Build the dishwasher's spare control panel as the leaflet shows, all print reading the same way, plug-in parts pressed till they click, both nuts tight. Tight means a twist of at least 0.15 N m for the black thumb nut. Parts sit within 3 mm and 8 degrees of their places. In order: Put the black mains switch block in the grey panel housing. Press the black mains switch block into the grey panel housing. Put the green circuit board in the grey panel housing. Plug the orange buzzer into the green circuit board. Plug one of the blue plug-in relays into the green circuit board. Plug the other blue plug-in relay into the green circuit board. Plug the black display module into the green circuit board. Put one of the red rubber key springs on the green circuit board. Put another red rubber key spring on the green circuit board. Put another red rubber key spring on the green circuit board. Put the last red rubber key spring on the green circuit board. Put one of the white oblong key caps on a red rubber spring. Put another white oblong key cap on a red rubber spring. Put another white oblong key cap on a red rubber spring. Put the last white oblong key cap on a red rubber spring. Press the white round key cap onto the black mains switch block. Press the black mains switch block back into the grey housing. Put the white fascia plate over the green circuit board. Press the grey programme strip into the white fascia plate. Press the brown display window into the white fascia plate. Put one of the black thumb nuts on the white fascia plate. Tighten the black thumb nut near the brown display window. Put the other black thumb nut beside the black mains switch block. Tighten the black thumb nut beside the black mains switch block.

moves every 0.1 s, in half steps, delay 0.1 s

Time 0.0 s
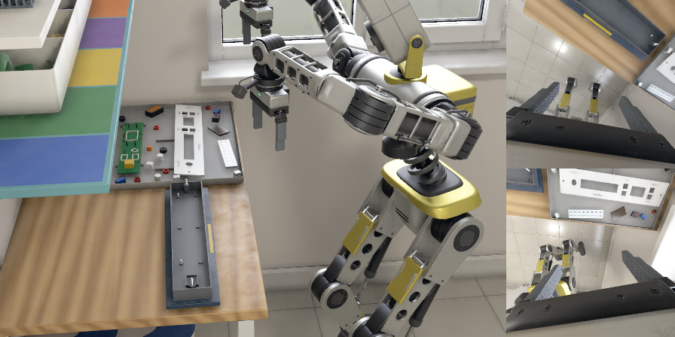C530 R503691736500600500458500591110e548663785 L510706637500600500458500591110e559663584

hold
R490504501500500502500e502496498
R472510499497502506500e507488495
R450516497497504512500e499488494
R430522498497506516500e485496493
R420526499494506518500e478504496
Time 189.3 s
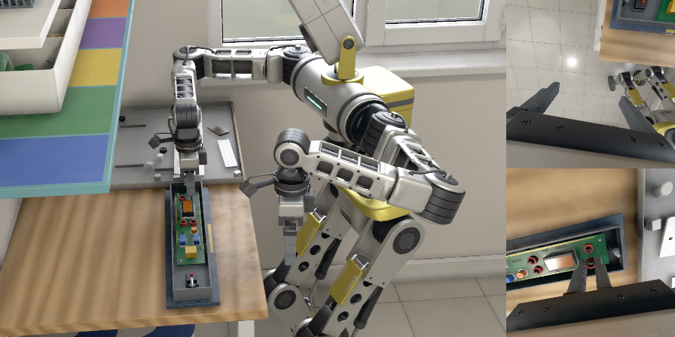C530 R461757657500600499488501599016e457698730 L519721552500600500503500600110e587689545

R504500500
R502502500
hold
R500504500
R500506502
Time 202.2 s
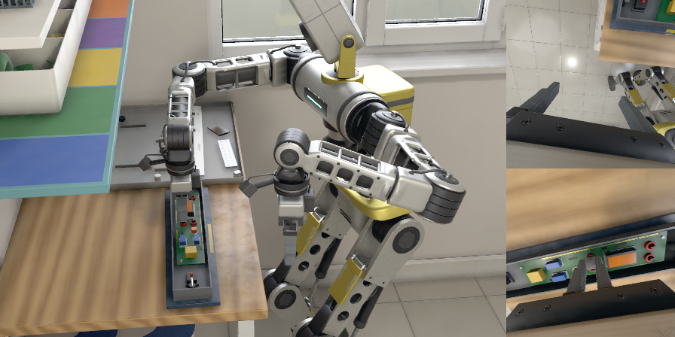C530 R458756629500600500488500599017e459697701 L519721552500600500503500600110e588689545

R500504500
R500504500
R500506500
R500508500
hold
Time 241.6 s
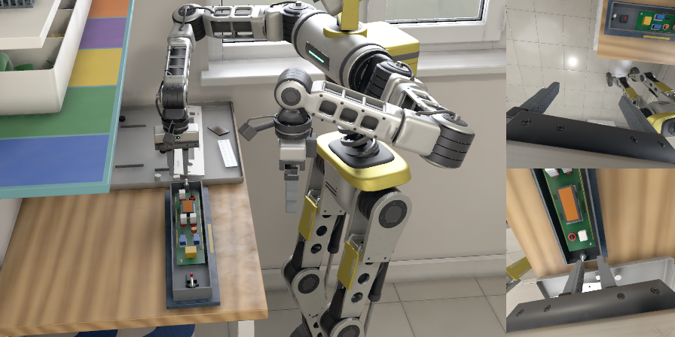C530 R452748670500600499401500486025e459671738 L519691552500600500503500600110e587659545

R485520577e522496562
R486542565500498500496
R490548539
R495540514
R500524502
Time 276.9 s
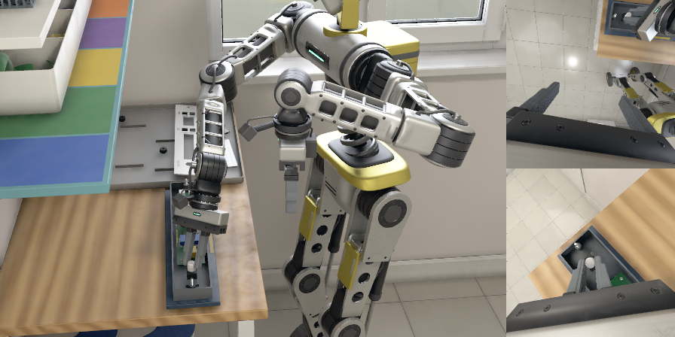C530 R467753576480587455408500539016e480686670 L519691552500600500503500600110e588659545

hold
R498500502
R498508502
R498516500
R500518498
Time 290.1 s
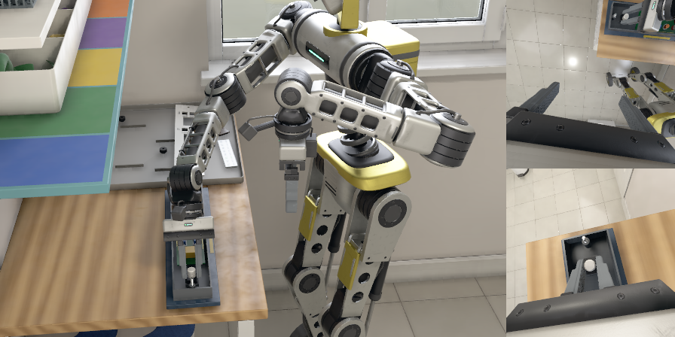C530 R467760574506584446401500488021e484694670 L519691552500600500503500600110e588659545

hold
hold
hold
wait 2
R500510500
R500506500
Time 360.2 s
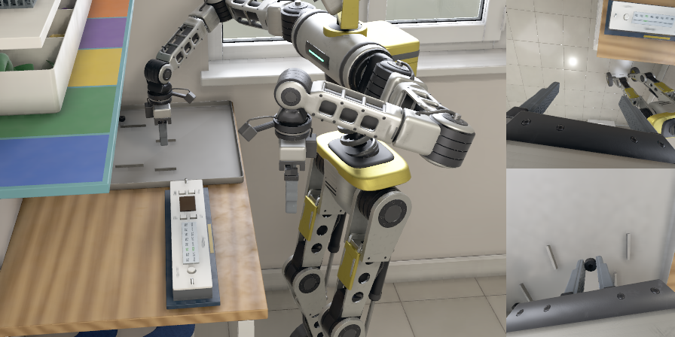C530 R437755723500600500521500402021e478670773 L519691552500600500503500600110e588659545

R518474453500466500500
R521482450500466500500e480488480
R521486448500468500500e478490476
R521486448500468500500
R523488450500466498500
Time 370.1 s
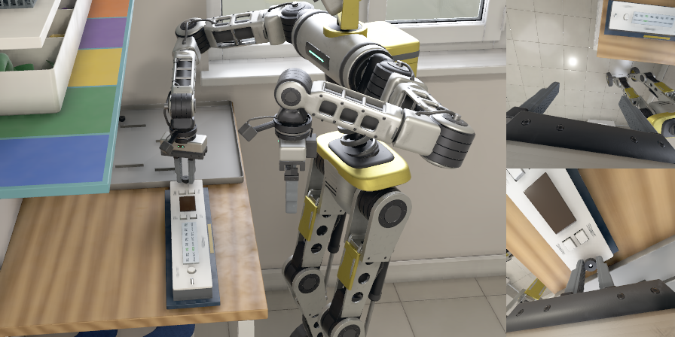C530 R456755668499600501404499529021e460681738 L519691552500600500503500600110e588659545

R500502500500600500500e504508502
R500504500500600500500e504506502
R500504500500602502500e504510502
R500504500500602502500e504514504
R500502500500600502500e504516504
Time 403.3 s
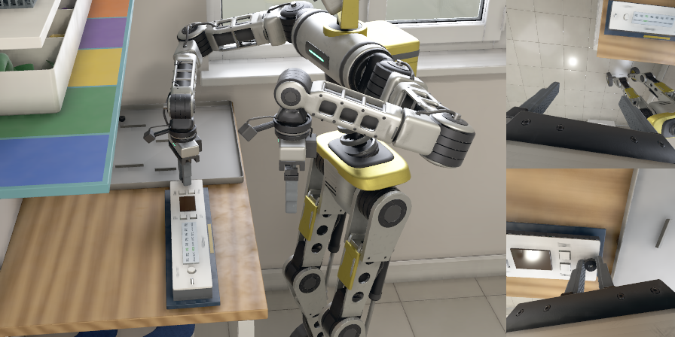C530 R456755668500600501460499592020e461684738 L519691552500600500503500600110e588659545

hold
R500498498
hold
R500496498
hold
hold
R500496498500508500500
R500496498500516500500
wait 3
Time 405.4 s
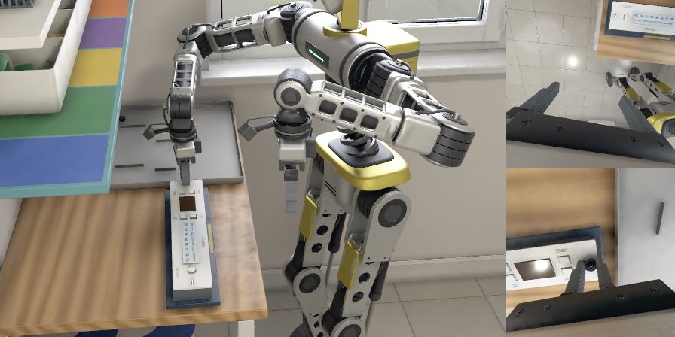C530 R456755668500600501479499598021e461685738 L519691552500600500503500600110e588659545

R502498498498502500509
hold
hold
hold
hold
hold
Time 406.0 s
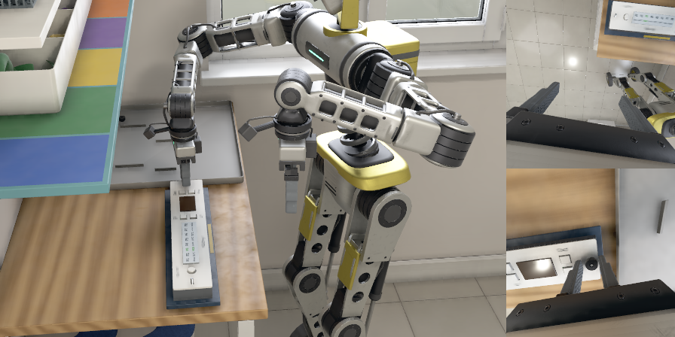C530 R456755668500600500480500598030e461685738 L519691552500600500503500600110e588659545

hold
R500502500
hold
R500502500
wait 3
R502478500500502500500
R500458504
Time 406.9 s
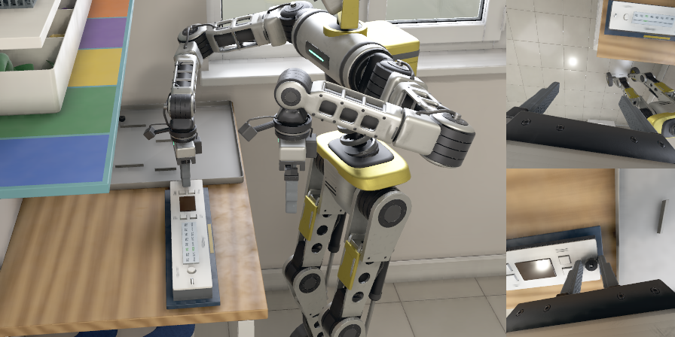C530 R456755668500600500480500598030e462686738 L519691552500600500503500600110e588659545

R486454523500504498500
R474460538498504498500
R481478530
R493492511
hold
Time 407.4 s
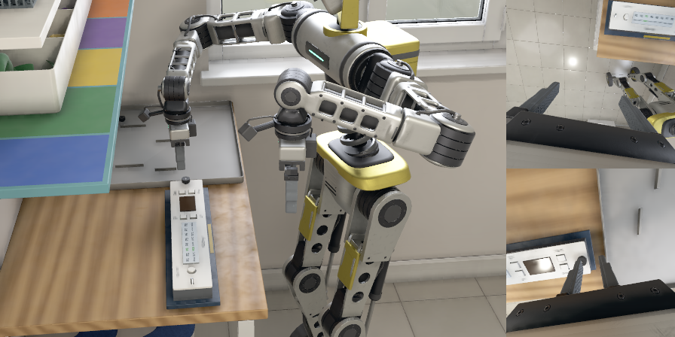C530 R453746674501600499483501598030e462681745 L519691552500600500503500600110e588659545

hold
R483486533500502500500e506482527
R466474565500506500500e517472556
R461480579
R465492579500504500500
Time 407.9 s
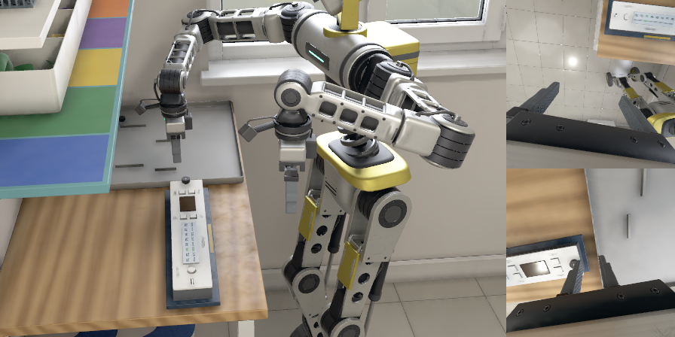C530 R449743681501600499485501599030e464678751 L519691552500600500503500600110e588659545

R465500579502504500500
R465500579
R467498579500504500500
R469496579
R467496577500504500500
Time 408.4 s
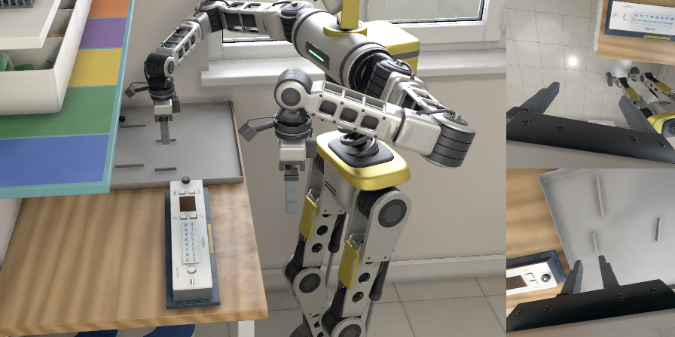C530 R440741703501600500488500599030e473675766 L519691552500600500503500600110e588659545

R465500575
R463502579502502500500
R463500579502504500500
R470500566
R478500546
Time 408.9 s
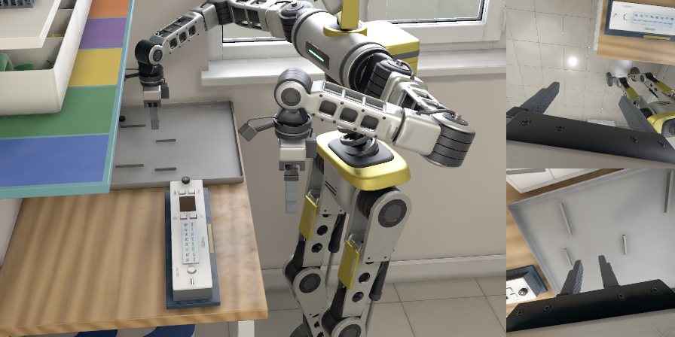C530 R430741724501600500491500600030e480672774 L519691552500600500503500600110e588659545

R488500525
hold
hold
R500500500500502500500
hold
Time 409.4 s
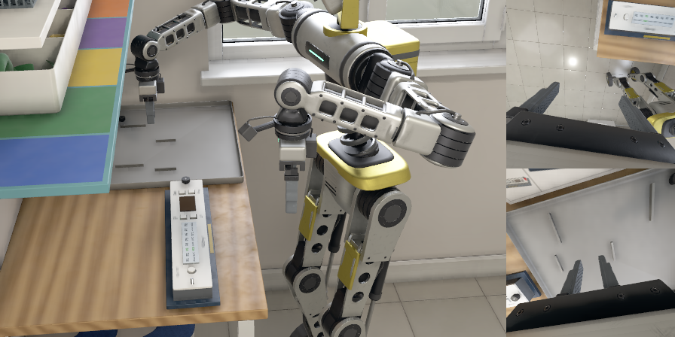C530 R427741730501600500491500600030e481672776 L519691552500600500503500600110e588659545

L500504500
Re500500502 L500508500e500508500
R500498500e502506502 L500516500e500516500
Re504514504 L500520500e500522500
Re504520504 L500526500e500526500
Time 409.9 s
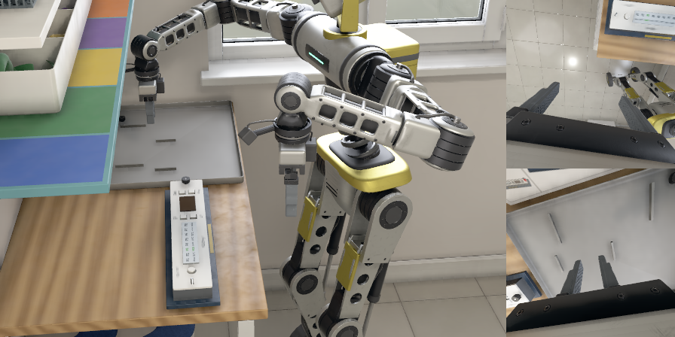C530 R427741730500600500492500600030e481673776 L519694552500600500503500600110e588660545

Re504526504 L500530500e500532500
R500498498e504528504 L500534500e500536500
Re502530502 L500538500e500540500
Re502532502 L500540500e500542500
Re502534502 L500542500e500542500
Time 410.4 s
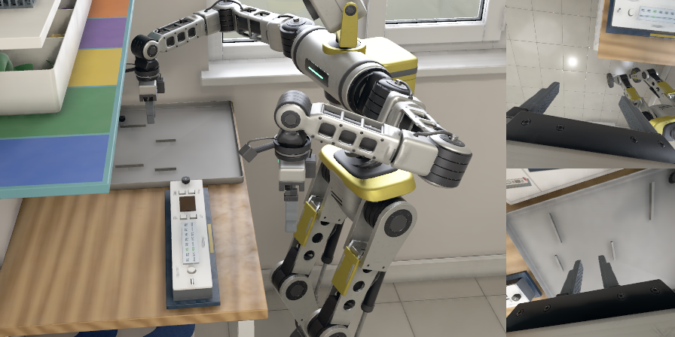C530 R428741730501600500492500600030e482679777 L519703552500600500503500600110e588669545

Re502534502 L500542500e500542500
Re500534500 L500540500e500542500
Re500534500 L500538500e500540500
Re500530500 L500536500e500536500
Re500526500 L500534500e500532500
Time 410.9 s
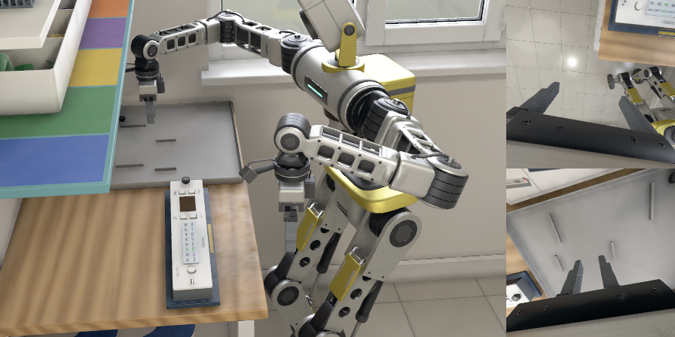C530 R428741730500600500492500600030e482689777 L519714552500600500503500600110e588681545

R500502500e498524500 L500530500e500528500
Re498520500 L500524500e500524500
L500516500e500518500
L500512500e500512500
R500502500
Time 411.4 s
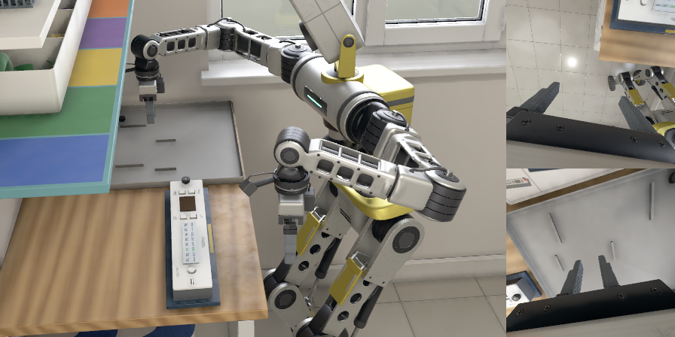C530 R428741730501600500492500600030e482695777 L519721552500600500503500600110e588688545

hold
hold
hold
R500502502 L502500500 B500500501
R502500504 B500500503
R502500504 L504500498500498500500 B500500505
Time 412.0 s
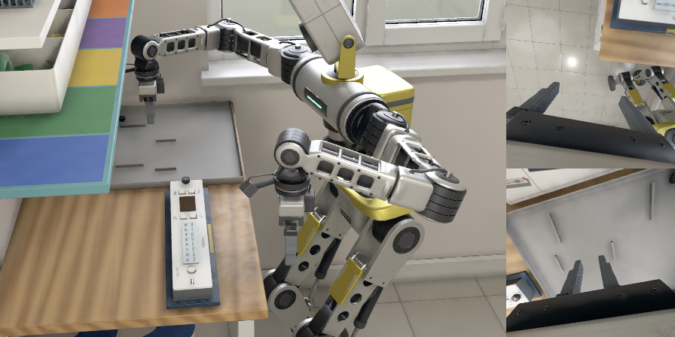C530 R427741730501600500492500600030e482695777 L520721552500600500503500600110e588689545

R502500504 L506500497 B500500506
R503500508500502500500 L506500497 B500500508
R505500512500504500500 L506500499 B500500509
R507500515 L506500499500498500500 B500500510
R507500517500504500500 L506500499 B500500512
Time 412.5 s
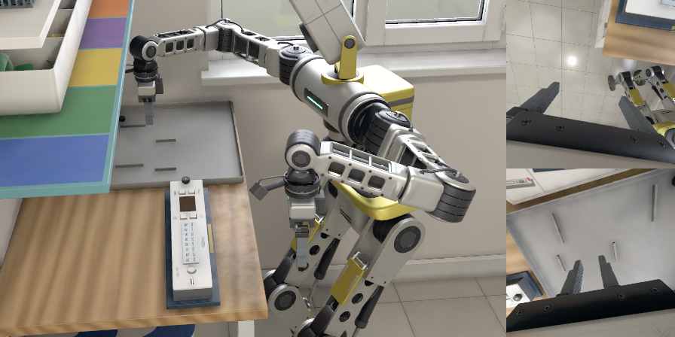C530 R427741729501600500491500600030e481695776 L525721550500600500499500600110e593689546

R508500519 L506500499 B500500514
R508502521500504500500 L506500499 B500500515
R510502525500506500500 L504500498500498500500 B500500515
R511500529500506500500 L504500498 B500500517
R511498529500506500500 L504500498 B500500518
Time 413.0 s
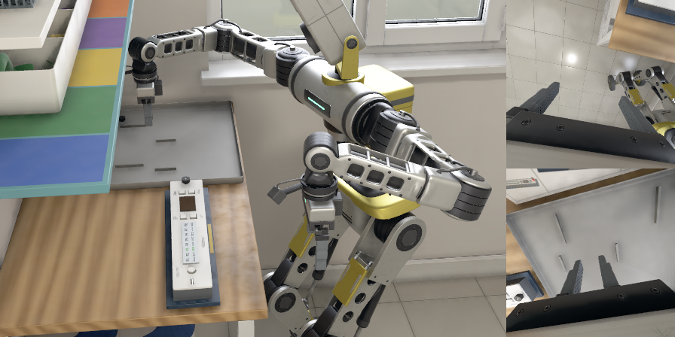C530 R426741727501600500489500599030e480695775 L533721548500600500492500600110e600690548

R511500529500506500500 L506502499 B500500519
R513500533500508500500 L504502498500498500500 B500500520
R515500535500508500500 L504500500 B500500521
R515500537500508500500 L504500500 B500500522
R514500539500508500500 L504500500 B500500523
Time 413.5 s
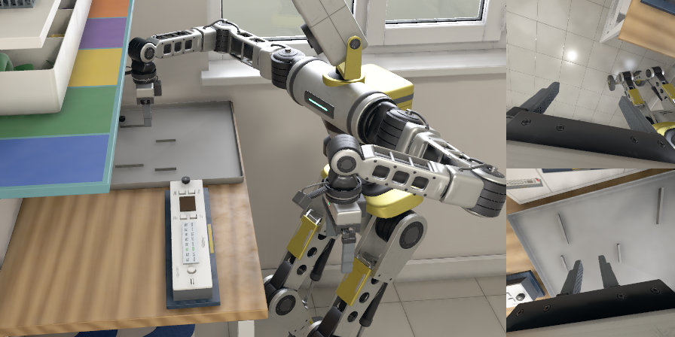C530 R426741726500600500488500599030e479695774 L545721545500600500483500598110e613690553

R516500542500508500500 B500500523
R516500544500508500500 L502500498 B500500523
R516500544500510500500 B500500524
R518500544500510500500 L502500500500498500500 B500500524
R518500544500510500500 L502500500 B500500524
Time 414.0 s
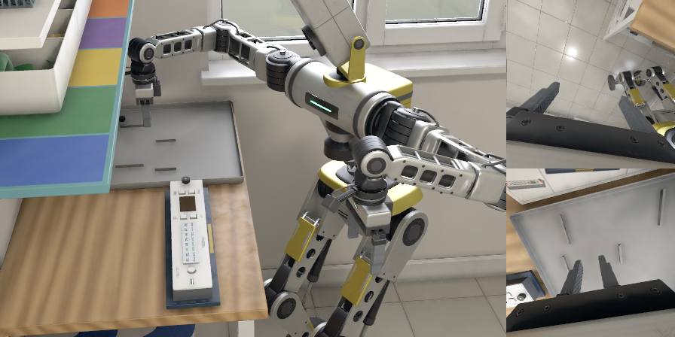C530 R425741725500600500488500599030e479694773 L557721544500600500475500597110e622690557

R516500546500510498500 B500500525
R516500546500508498500 B500500525
R518500546500508500500 B500500524
R518500548500510500500 B500500524
R518500548502510500500 B500500524
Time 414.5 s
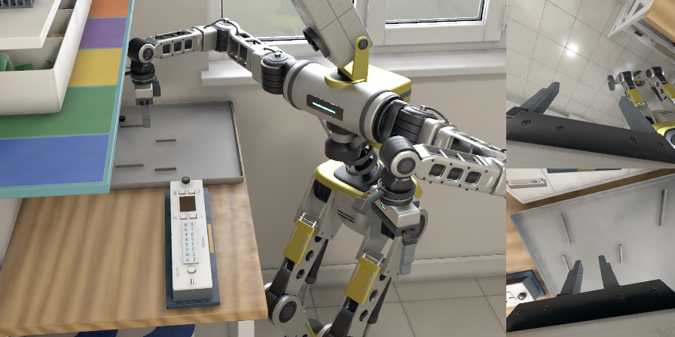C530 R425741725500600499487501599030e480693771 L570721544500600500464500593110e635690564

R518502546502510500500e534504519 B500500524
R518500546500510500500 B500500523
R516500546500510500500 L498500500 B500500522
R516500544500508500500 L496500500500502500500 B500500521
R516500542500508500500 B500500521
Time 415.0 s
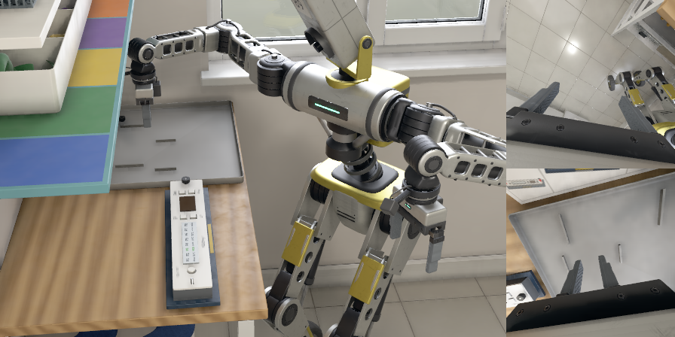C530 R425741725500600500488500599030e482693769 L580721545500600500457500590110e643690569

R516500542500508500500 L498500500 B500500520
R514500539500508500500 L498500500 B500500519
R515500537500508500500 L496500500 B500500518
R513500535500508500500 L494500499 B500500517
R513500533500508500500e525506510 L496500500500502500500 B500500515
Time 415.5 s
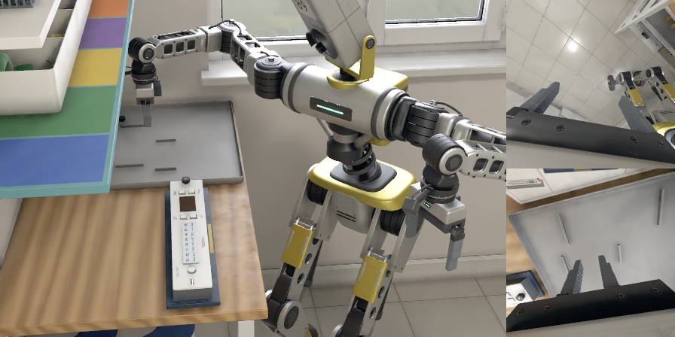C530 R426741726500600500488500599030e484693768 L589721546500600500451500587110e650690575

R513500533500508498500 L496500500 B500500514
R511500531500506500500 L494500499 B500500513
R510500527500506500500 B500500512
R510500525 L496500500500502500500 B500500510
R508500523500504500500 L494500499 B500500509
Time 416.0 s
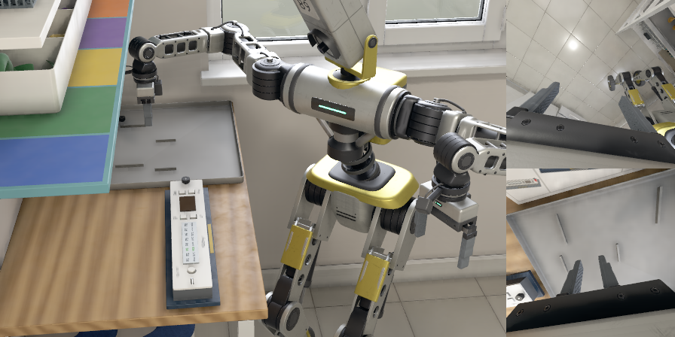C530 R426741727500600499489501599030e486693766 L594721547500600500448500585110e654689579

R508500519500504500500 L492500497 B500500507
R507500517502504500500 L494500497 B500500506
R505500514502504500500 L494500497500502500500 B500500504
R503500512 L494500499 B500500503
R503500510500502500500 L492500499500502500500
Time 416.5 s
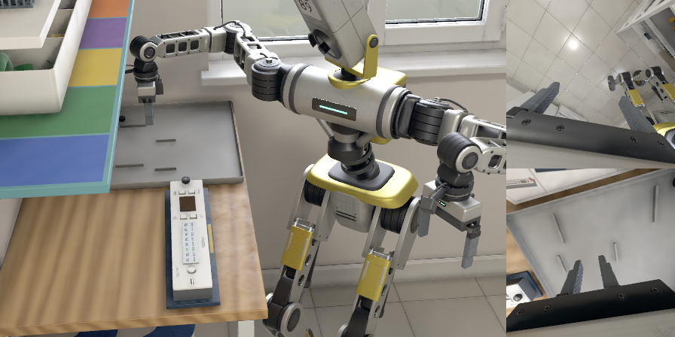C530 R427741729500600500490500600030e488693766 L595721548500600500447500585110e656689580

R503500508 L494500499
R503500506 L494500497
hold
hold
hold
R491500513
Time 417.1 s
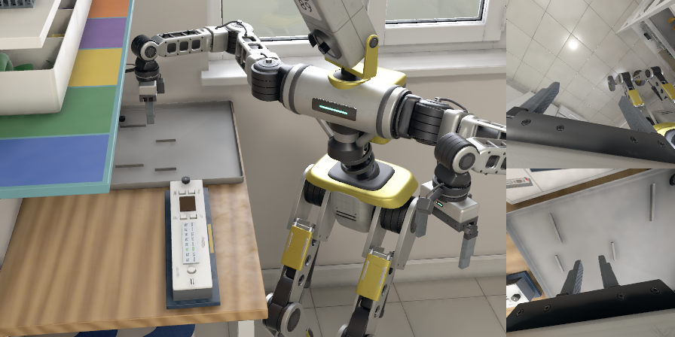C530 R427741730500600500491500600030e489693766 L594721547500600500448500585110e655688579

R481502528
R474508544
R469512557
R466512563
R462512565
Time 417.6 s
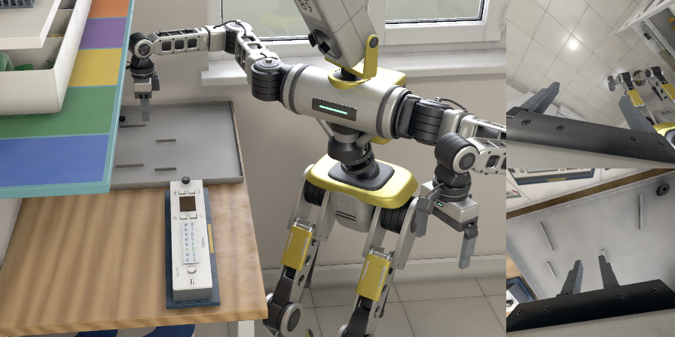C530 R422743739500600500491500600030e489693766 L594721547500600500448500585110e655688579

R460512567e482508494
R460512567
R460514567
R460514567
R460514565
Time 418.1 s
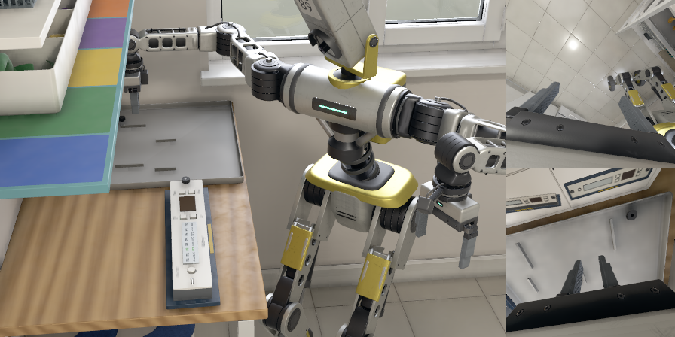C530 R412746757501600500491500600030e483693764 L594721547500600500448500585110e655688579

R460514565
R462522561
R463530555
R463538551
R466544547
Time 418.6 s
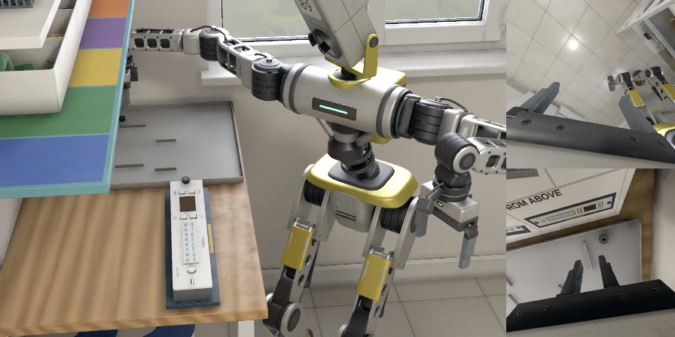C530 R400753776501600500491501600030e468696756 L594721547500600500448500585110e655688579

R475540530
R487534513
R494520503
R498508500
hold
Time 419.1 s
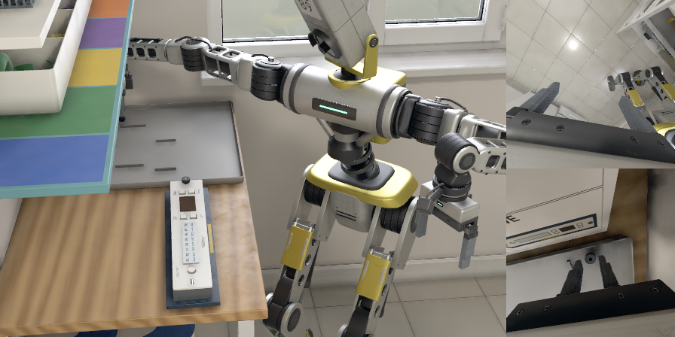C530 R396761781500600500491500600030e461699749 L594721547500600500448500585110e655688579

R500500500500502500500
hold
hold
hold
R502506500
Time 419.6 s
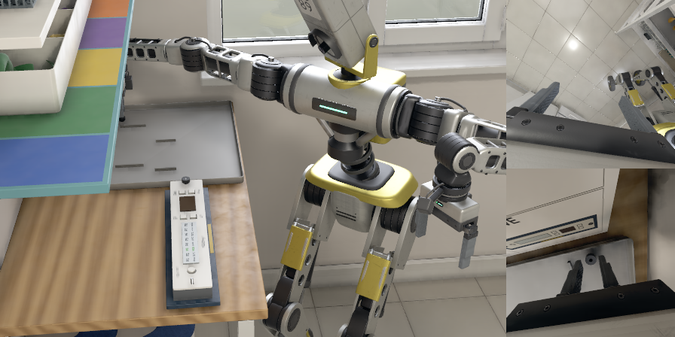C530 R396761781500600500492500600030e461699749 L594721547500600500448500585110e655688579

R502512500
R500518500
R498520500
R500516498
R502512500
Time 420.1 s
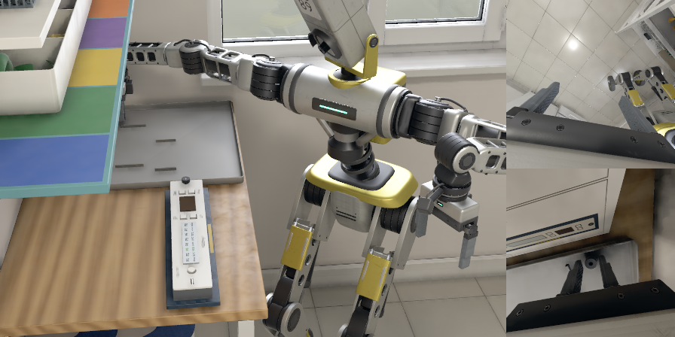C530 R396765781500600500491500600030e460701749 L594721547500600500448500585110e655688579

R502508502
hold
hold
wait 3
R500498500500500500470
hold
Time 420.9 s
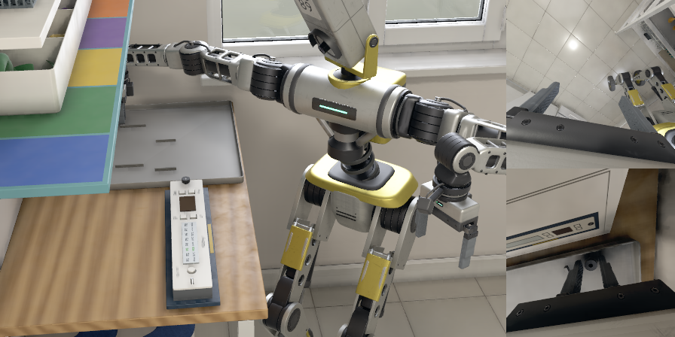C530 R396766781500600500492500600030e460701749 L594721547500600500448500585110e655688579

R500500500
hold
hold
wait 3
R500480502
R504456500
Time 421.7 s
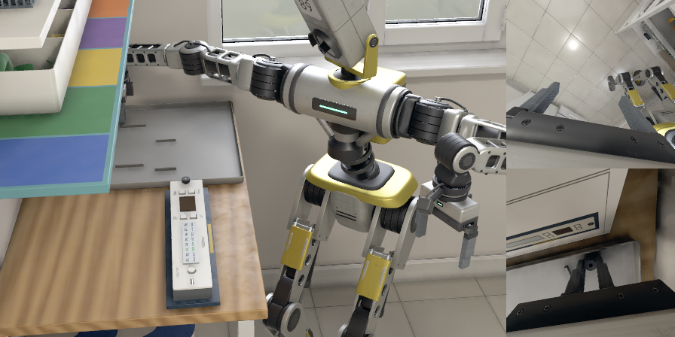C530 R396766781500600500491500600020e460701749 L594721547500600500448500585110e655688579

R521438492500496500500
R534426483500492500500
R543432472500482500500
R546452460500472500500
R548464456498466500500
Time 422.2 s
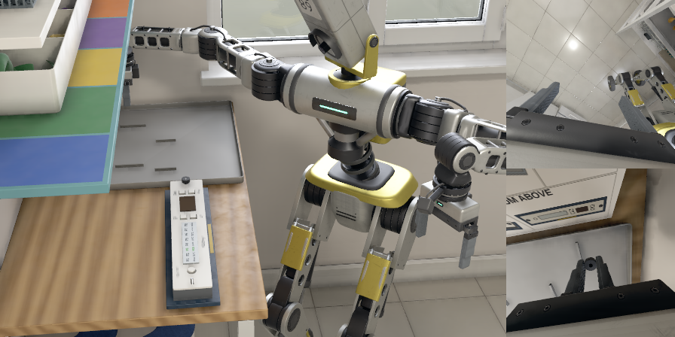C530 R403749776500600501482499598020e472694758 L594721547500600500448500585110e655688579

R550468456498464498500
R544474454498464498500
R535484449498464498500
R525492448498464500500
R519498447500464500500
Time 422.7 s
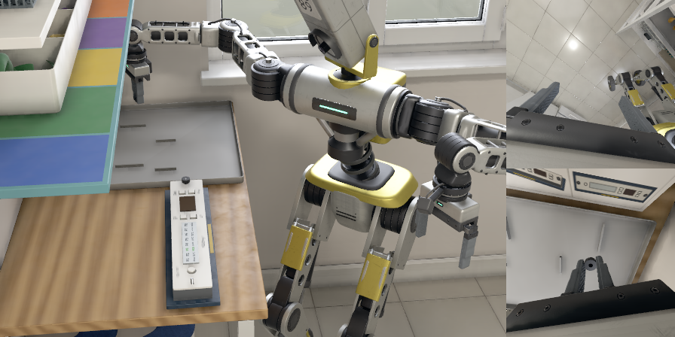C530 R415742762500600500448500585020e487691765 L594721547500600500448500585110e655688579

R517498447500464500500
R519496445500464498500
R519496445498464498500
R515498447498464500500e500508500
R515500447500464500500
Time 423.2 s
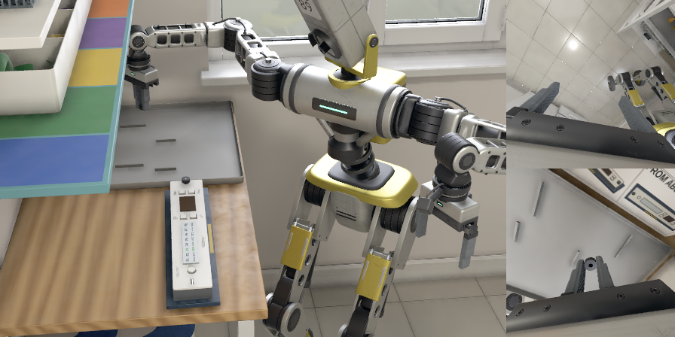C530 R419741749500600500424500565020e489691766 L594721547500600500448500585110e655688579

R517498447500466500500
R517496447500466500500
R515498445498464500500
R515496443498464500500
R515494443500464500500
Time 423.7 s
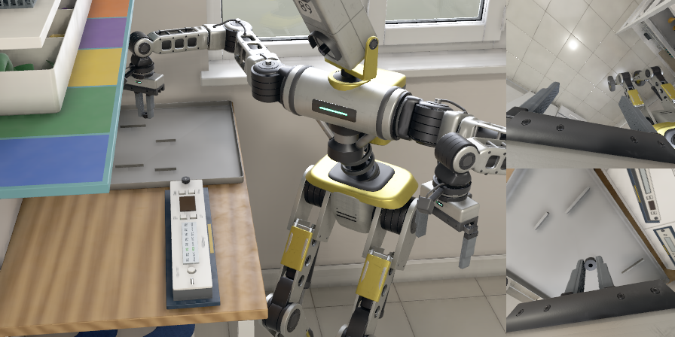C530 R424741733500600500406500533020e488692766 L594721547500600500448500585110e655689579

R515496445500464498500
R513498445500466498500
R511498443500466500500e477508492
R511498443500464500500
R509498445498464500500
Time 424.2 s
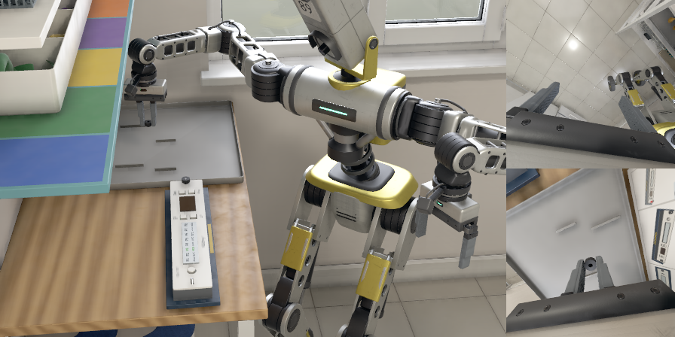C530 R427740717500600501400500500020e482692763 L594721547500600500448500585110e655689579

R509500447498466500500
R507500446500466500500
R505500446500464500500
R507502444500464500500
R509502445498464500500
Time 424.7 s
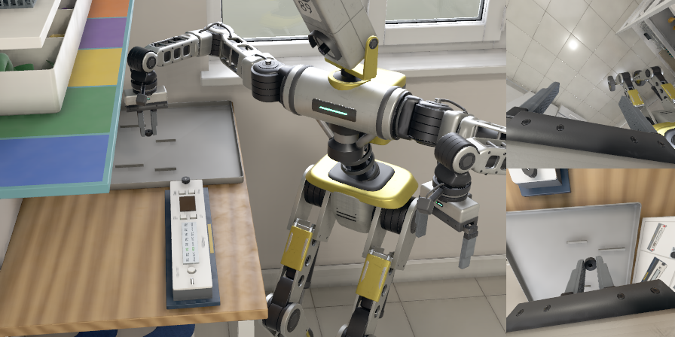C530 R429740704500600500405500470020e475692760 L594721547500600500448500585110e655689579

R509502445498464500500
R509500445500466500500
R509500445500466500500
R507502442500464500500
R505502442500464500500
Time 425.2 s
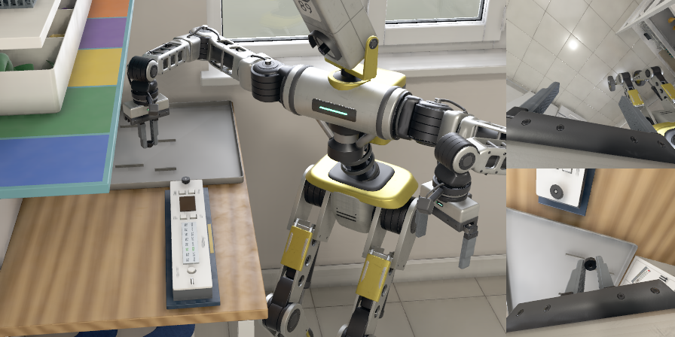C530 R431740689500600500420500440020e465692753 L594721547500600500448500585110e655689579

R503502444500466500500
R507502442498466500500
R511500441498464500500
R511500441500464500500
R511500441500466500500
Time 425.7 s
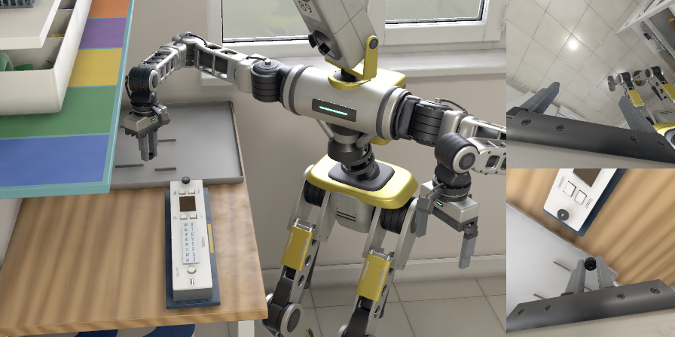C530 R433740673500600500444500417020e454693743 L594721547500600500448500585110e655689579

R514500439500466500500
R515498441500466502500
R510498461500476502500
R503500486
hold
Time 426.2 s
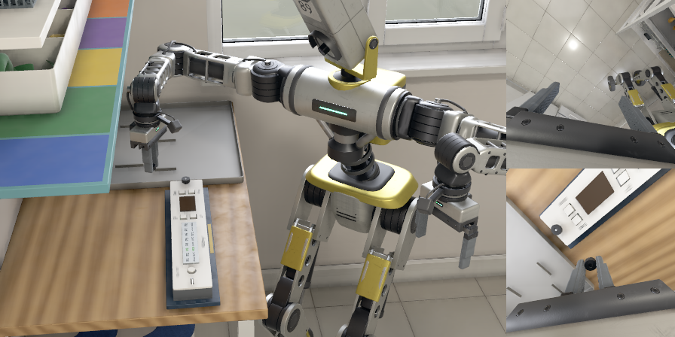C530 R436740659499600500469500405020e446695730 L594721547500600500448500585110e655689579

hold
R506500474500484498500
R513500449500470498500e476498452
R514500437500464500500e475496442 Le502492504
R514500439500464502500
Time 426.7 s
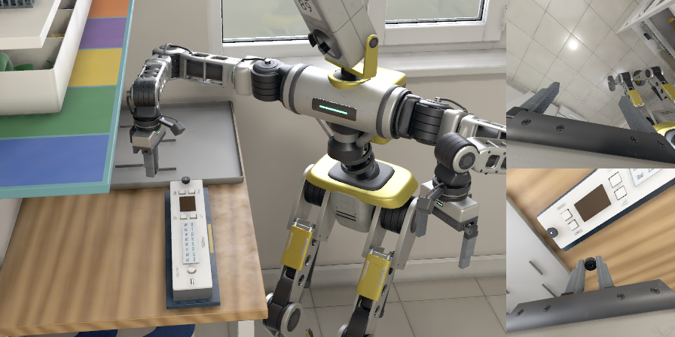C530 R438740652501600500483501402020e443695725 L594721547500600500448500585110e655688579

R514500439500466502500
R516502439498466500500
R516502439498464500500
R514500437500464500500
R514502437500464500500
